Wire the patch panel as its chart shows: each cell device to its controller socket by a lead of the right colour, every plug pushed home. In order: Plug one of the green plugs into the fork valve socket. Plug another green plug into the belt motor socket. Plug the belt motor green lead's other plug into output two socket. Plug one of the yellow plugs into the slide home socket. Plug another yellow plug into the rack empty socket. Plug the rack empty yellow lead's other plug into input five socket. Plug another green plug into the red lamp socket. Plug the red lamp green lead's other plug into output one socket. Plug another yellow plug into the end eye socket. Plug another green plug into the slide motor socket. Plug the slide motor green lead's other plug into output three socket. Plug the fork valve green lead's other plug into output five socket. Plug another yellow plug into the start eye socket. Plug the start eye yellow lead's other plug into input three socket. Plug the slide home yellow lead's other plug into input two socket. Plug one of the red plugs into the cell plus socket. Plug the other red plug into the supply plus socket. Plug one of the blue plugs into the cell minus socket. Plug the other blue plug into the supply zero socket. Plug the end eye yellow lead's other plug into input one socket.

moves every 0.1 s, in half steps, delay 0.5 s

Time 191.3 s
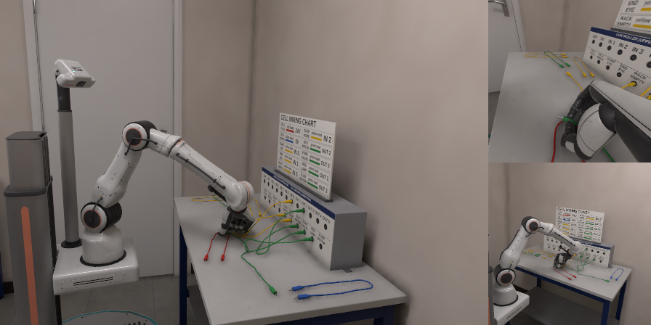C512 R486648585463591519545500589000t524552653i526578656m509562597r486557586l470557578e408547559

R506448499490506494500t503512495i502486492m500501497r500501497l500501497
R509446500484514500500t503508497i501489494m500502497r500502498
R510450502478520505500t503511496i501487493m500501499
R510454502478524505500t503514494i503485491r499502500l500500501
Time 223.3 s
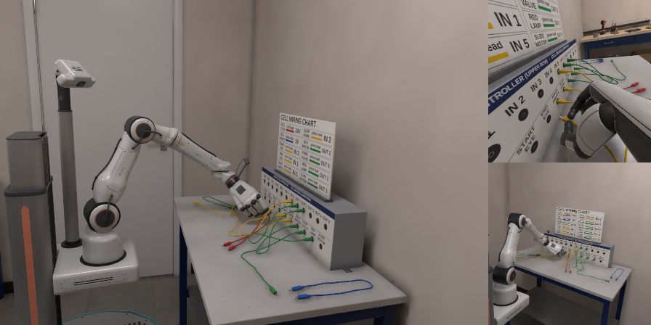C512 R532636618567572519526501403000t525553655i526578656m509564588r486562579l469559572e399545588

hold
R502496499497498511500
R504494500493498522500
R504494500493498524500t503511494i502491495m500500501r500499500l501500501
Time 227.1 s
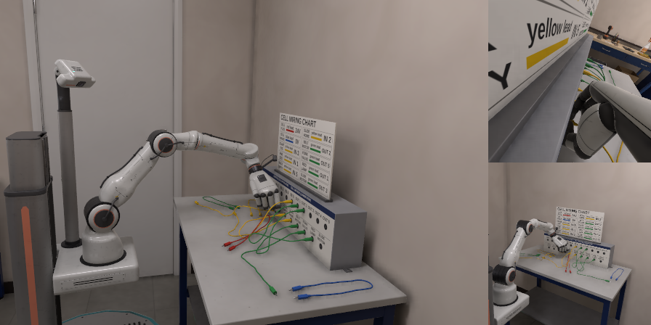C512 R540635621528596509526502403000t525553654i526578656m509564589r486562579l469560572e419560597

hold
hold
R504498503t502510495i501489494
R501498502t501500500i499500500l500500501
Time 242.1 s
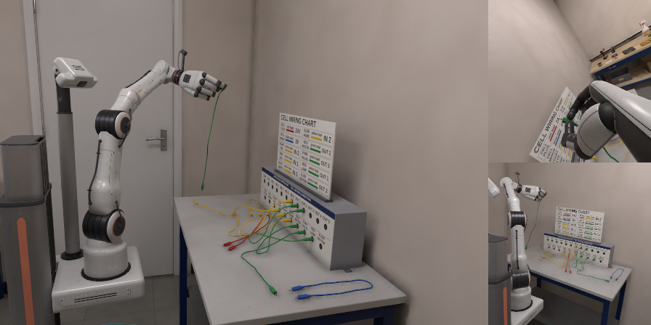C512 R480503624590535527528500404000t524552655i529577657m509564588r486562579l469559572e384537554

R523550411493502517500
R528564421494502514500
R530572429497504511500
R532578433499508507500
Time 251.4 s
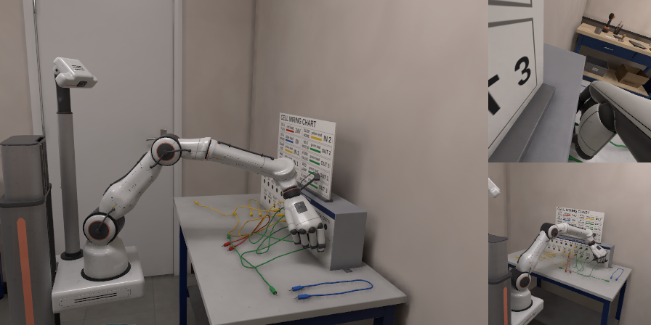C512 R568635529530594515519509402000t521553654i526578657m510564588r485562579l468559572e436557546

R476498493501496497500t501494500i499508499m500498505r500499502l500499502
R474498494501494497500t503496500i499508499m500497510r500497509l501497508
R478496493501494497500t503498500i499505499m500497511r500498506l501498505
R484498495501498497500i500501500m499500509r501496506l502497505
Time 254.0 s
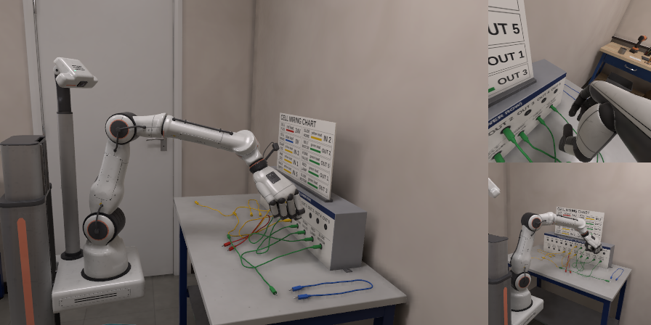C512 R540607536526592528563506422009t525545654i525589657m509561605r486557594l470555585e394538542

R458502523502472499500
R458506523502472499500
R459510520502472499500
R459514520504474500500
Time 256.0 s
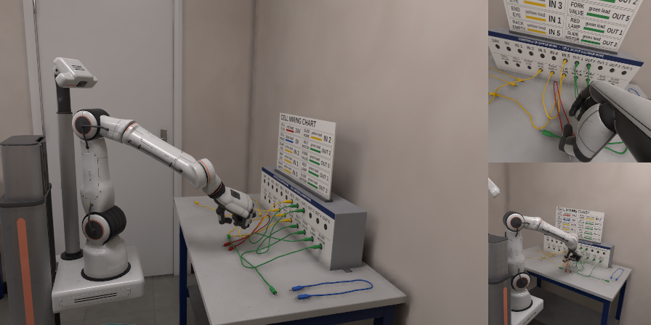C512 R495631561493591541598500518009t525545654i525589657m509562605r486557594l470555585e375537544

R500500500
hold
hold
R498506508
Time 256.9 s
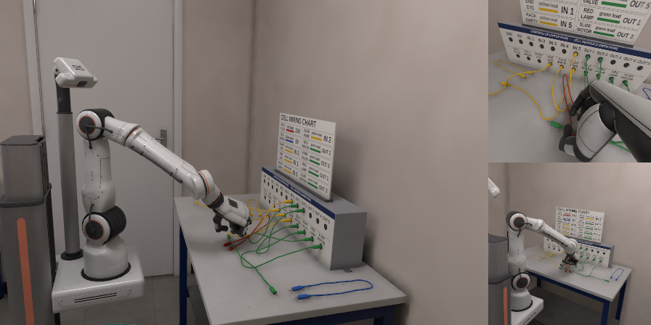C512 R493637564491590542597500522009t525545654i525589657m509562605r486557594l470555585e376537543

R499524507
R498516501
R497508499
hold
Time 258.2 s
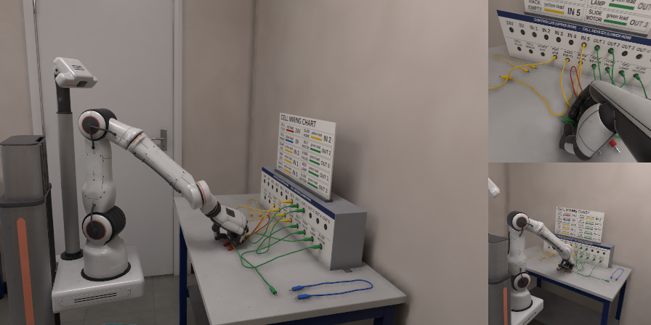C512 R491648571492591541598499520003t525549655i525584657m509561605r486557594l470555585e378537543

Rt502517491i504484490l501501496
Rt502520490i504481489m500500495r500500496l501501496
Rt502519491m500500495r500500496l501501496
Rr500500496
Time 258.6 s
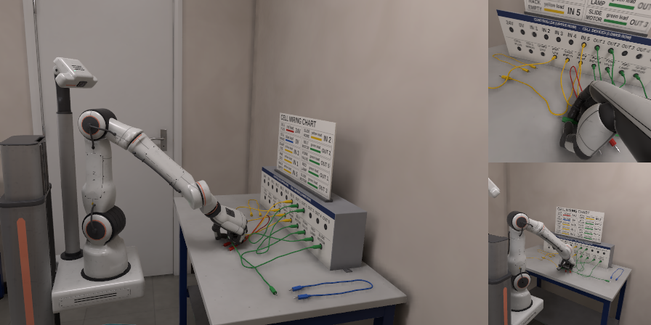C512 R491648571492591541598499520000t525550654i526581657m509561605r486557594l470555585e378537543

Rm500500496r500501496l500501497
Rm500500496r500501496l500501497
hold
R500496500m500500496r499501496l500501497
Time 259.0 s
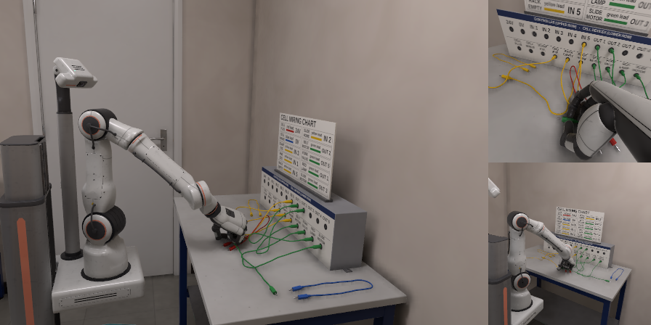C512 R491648571492591541598500520000t525552653i527578655m509561600r486557589l470557580e378537543

R502488499
R504472498502502499500t502518492i503484492m500501497r500501497l500501497
R505454497503504501500t502513494i502488494m500501497r500502497
R508444494501508502500t502509496i501492496m500501497l500501498
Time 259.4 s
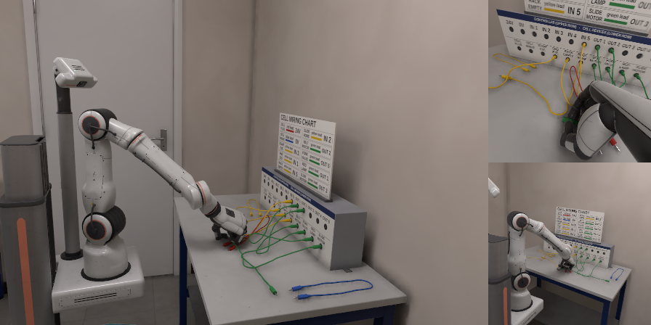C512 R491648571492591541598500520000t525552653i526578655m509562595r486558585l470558576e378537543

R513438491503516501500m500502498r499502499
R516438492505522502500t503512494i502491495
R516442492505524504500t503514493i502489494m500501501l501499501
R515446490504524503500t503516492i502487493
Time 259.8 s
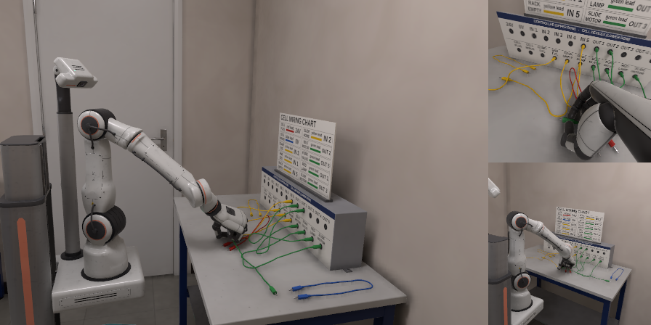C512 R491645571493591542598499519000t524552654i527578655m509562591r486559581l469559573e377537543

R515450490505524502500t504518490i503485491
R516454492505524502500t504520489i503483490
R516458492504524500500
R516458492504524500500t504521489i503482490
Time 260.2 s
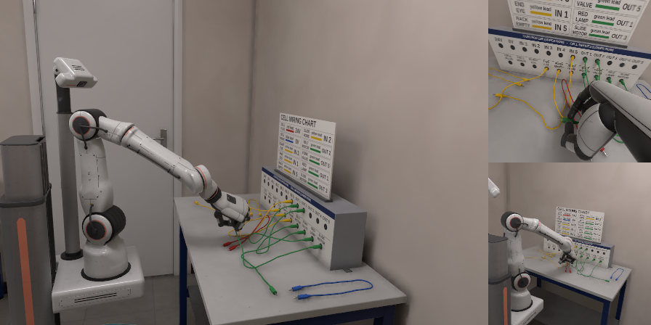C512 R495631570497589546600500505000t524552654i527578655m509564588r485561579l468560571e368538544

R518462491504524500500
R519466490504524500500
R519468490504524500500
R521470489506524499500
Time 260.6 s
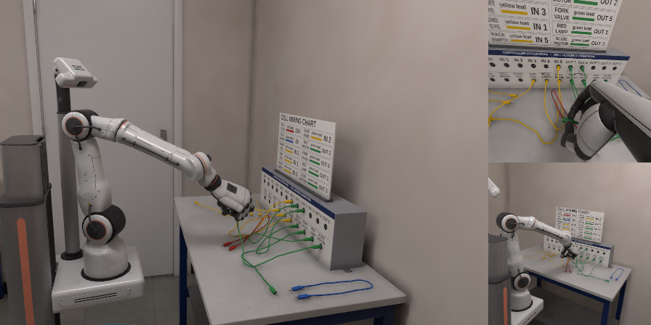C512 R499620568505587549599502487000t524552654i529578655m509564589r485561579l469559572e362538544

R523474488506522499500
R526478486504522500500
R526482486504522498500
R527486488504522498500
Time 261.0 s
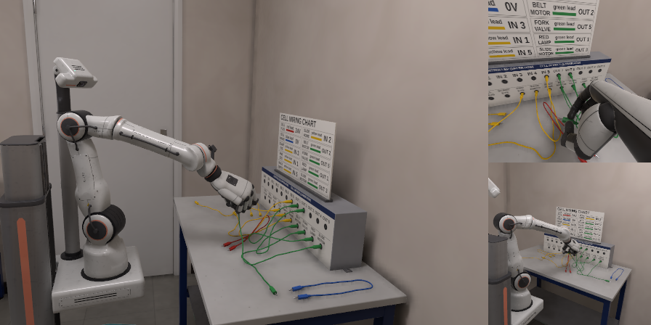C512 R503612566514585551595503468000t524552654i526578656m509564589r485561579l469559572e360539543

R529488487504522498500
R531492486504522498500
R531494486504522498500
R529498487504520498500
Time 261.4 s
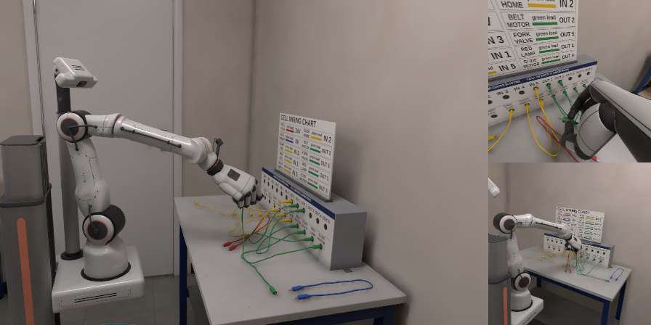C512 R509606563523582552588505452000t524552654i526578656m509564589r485561579l469559572e361539543

R529500487504520495500
R528500485504522495500t504519490i503484491
R528500485504522498500t505520490i504483491
R531502486504520498500t505521489i503482489
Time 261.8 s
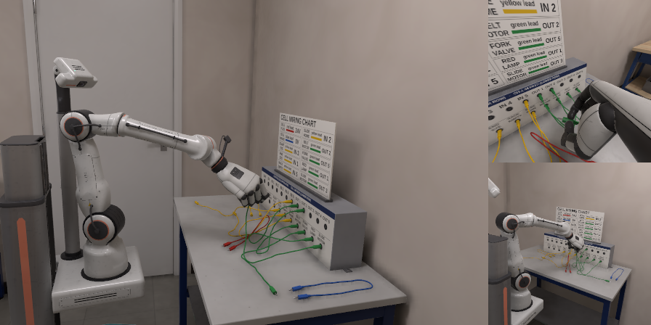C512 R516604560533580550579506439000t524552654i526578656m509564589r485561579l469559572e365538542

R531504486503522496500
R533504485503522496500i504482489
R534504484503522496500
R539508484503524494500t503518490i503484491
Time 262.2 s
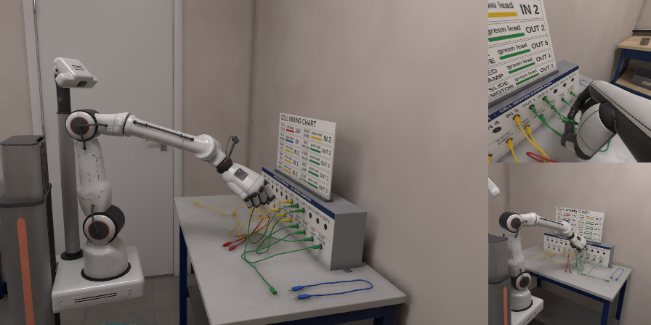C512 R523604557542578547568507427000t525552654i529578656m509564589r485561579l469559572e370537542

R541510483503524494500t504520489i504482489
R545516483504524495500
R547524486503526496500t504519489i500483489
R548530492502524495500i503483490
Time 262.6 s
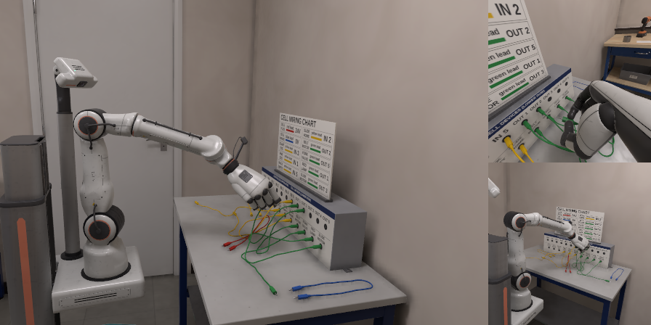C512 R531604553550576542556508418000t525553654i526578656m509564589r485561579l469559572e377537542

R545532499502518495500t504520489i504482489
R537530501501512497500
R524520503
R513512502t503519490i503484490
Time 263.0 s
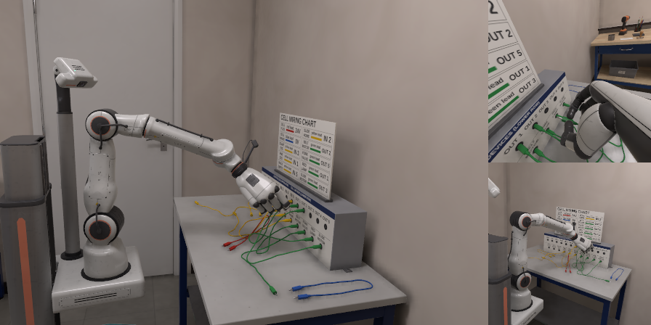C512 R541607549559573534540509409000t525553654i526578656m509564589r485561579l469559572e388537544

R505506502t503517492i503485492
R503502501t502512494i500489494m500500498r500501499l500501499
R500500500t502509495i498492495
Ri501492496m500500499
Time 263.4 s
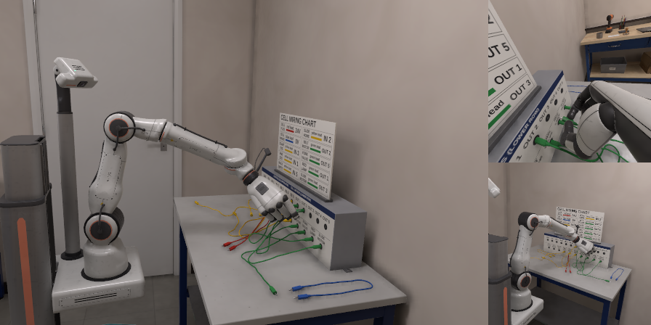C512 R551614548564571527530510405000t525553654i526578656m509564589r485561579l469559572e399539546

Rm500500501l501499501
hold
hold
R502496499498500508500
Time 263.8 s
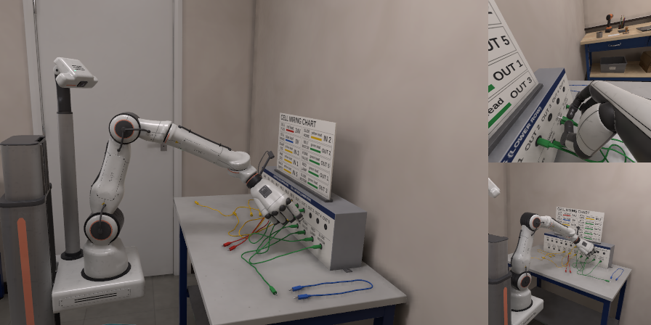C512 R553616549565571527530509405000t525553654i526578656m509564588r485562579l468560571e401539546

R504494500494500519500
R505494502494500523500t502510495i502491495m500500501r500499500
R504496503494500523500t502512494i502489494
R504496503493500522500t502515493i502487493
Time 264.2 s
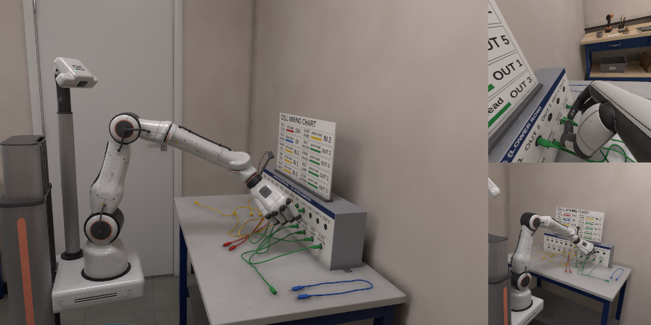C512 R553616549565571527530509405000t526553654i526578656m509564588r486562579l469560572e401539546

R505496502493500522500t503517491i503485491
R505496502494500519500t503518490i503483490
R504496503496500518500t503520489i503481488
R503496501495500516500t502519490i499482489r500501500
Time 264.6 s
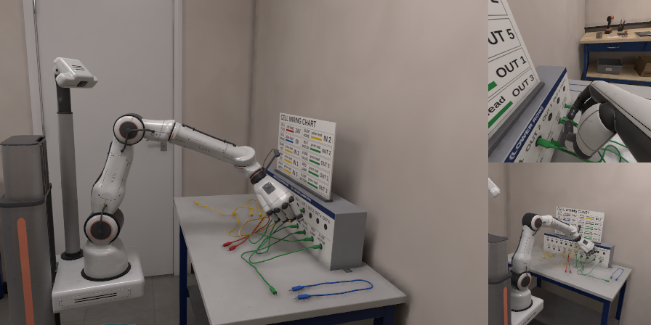C512 R553616549555580524528510405000t526553654i527578656m509564589r486561579l469560572e406541547

R504496500495500516500t503515492i499486491m500500499
R504496500496500514500t504517491i503484491
R504496500497498511500t504519490i504483490
R505496502498498508500
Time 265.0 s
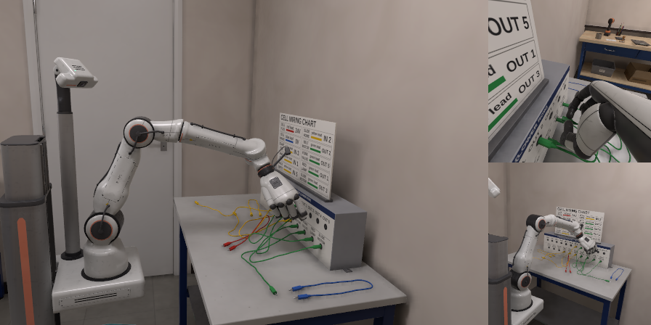C512 R554616549541589520526510404000t526553654i531578657m509564589r486561579l469559572e414544549

R508498502499500503500t503515493i503487493r499501499l500501499
R509498504t502510495i502491495m500500499r499501498
R506498503t502509496i502492496r500500499
R505498502m500500501l501499500
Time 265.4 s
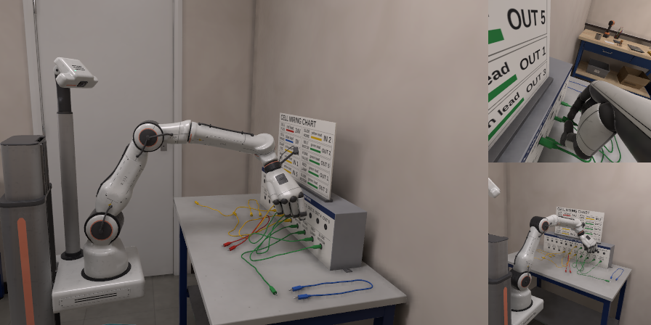C512 R554615549531594517525509404000t526553654i526577656m509564588r486561579l469559572e421547550

R504498500m500500501l501499501
R504498500
R504498500
R505498502
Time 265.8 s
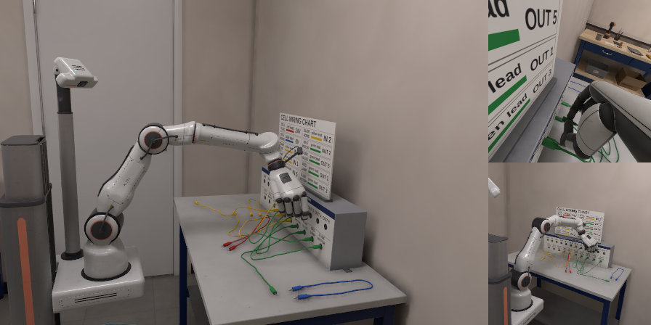C512 R556615550528595517525509404000t526553654i527578656m509564588r485562578l468560571e423548551

R505498502
Rt502510495i501491495r500500501
Rt502512494i501489494
Rt503515492i502487492
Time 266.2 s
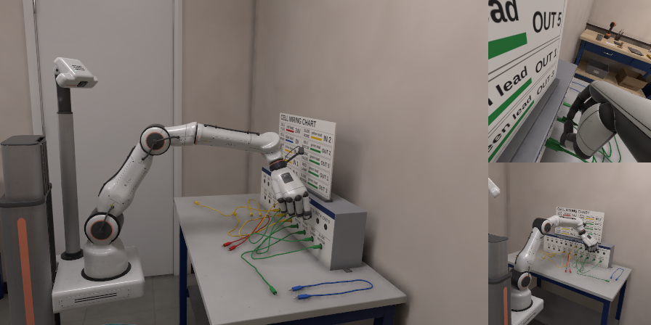C512 R557615550528594517525509404000t526553654i527578657m509564588r486562578l468560572e425549551

R500498500t504517491i503485491
Rt504520489i504483489
R505498502500504500500i504482489
R509498504500506500500
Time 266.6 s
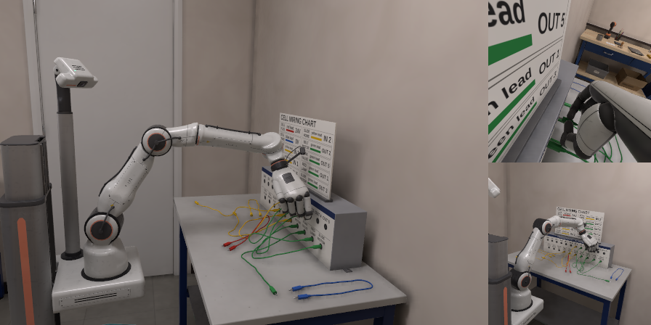C512 R558615551528594517525509404000t525553654i527578656m509564588r486561579l468560572e425550551

R511498503500506500500
R511498503
R514498504499502498500
R514498504
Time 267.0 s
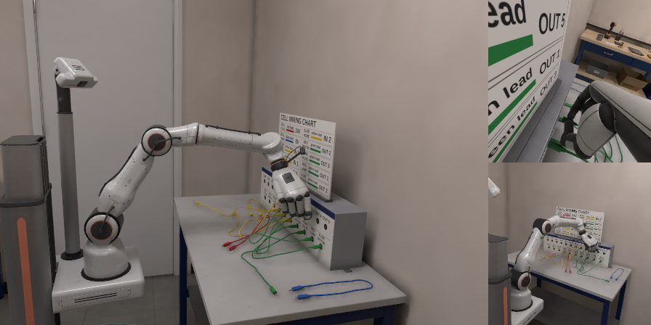C512 R559615551528594516524510403000t525553654i526578656m509564588r486561579l468560572e426550552

R514498506t504520490i504481488
R514498506500500500500
R513498507
hold
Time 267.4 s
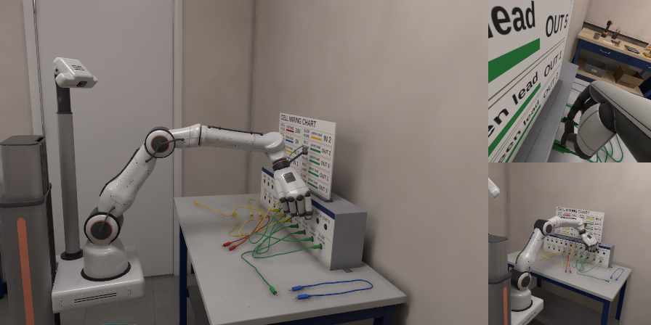C512 R560615551529594516521510403000t524553654i526578656m509564588r486561579l468560572e428551552

hold
R506498503t505514493i503485491
R503498501t502505498i501494497
Rt499499500i499500500
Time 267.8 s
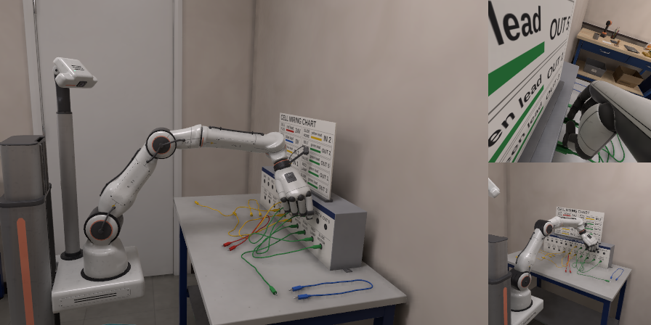C512 R561615552530594515520509403000t521554654i526578657m509564588r486561579l468560572e429552553

R497496499t499499500i499501500
R490498498500498500500t500498500i499502500
R484500495t500497500i499502500
R477500492501496497500t501495500i499506499m500499503r500499502l500499502
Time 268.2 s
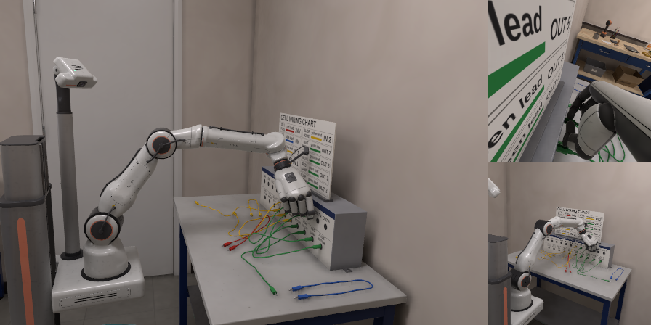C512 R561615551530594515520509403000t521554654i528578657m509564588r486561579l468560572e429552553

R475498491501494497500t502497500i499506499m500498509r500500505
R477496492501496497500t503498500i500504499m500497510r500499506l501497507
R486498496501498497500i500501500m500499510r500498504l502496506
R489500497i500499500m500500503r500496506l501498507
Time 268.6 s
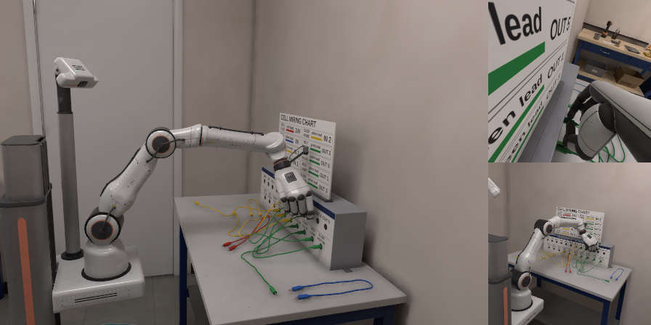C512 R560615551530594516521509403000t520551654i526581657m509564588r486561579l468560572e428551552

R492498498t501500500m500500503r500498506l501500505
Rt501500501m499500503r500499506
Rl501500502
Rm500501503r500500502
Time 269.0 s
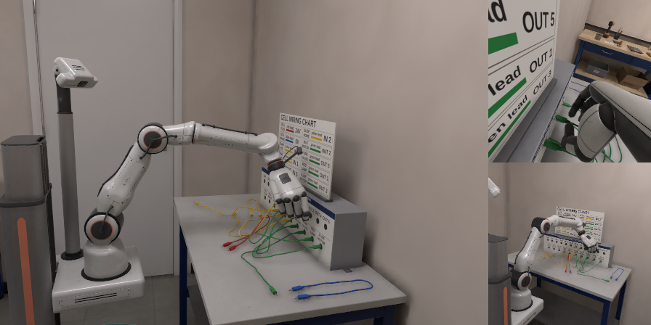C512 R556615550531593517525509404005t523548654i525587656m509561599r486560586l469556579e421547551

R498500501500498500500l500500501
R497498499
hold
hold
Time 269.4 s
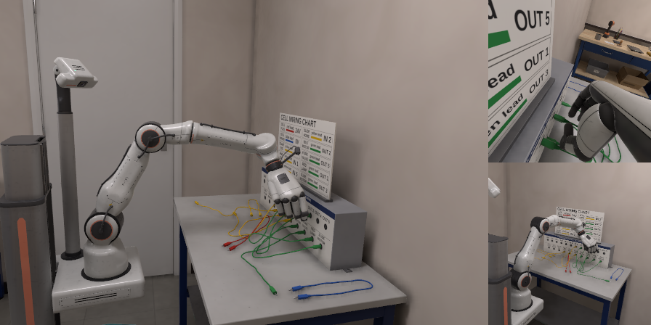C512 R555615550531593517525510404005t524547654i525586656m509561603r486557592l470556583e420547550

hold
R501498502t500505500i500495500
R503498501
Rt500504500i501495500
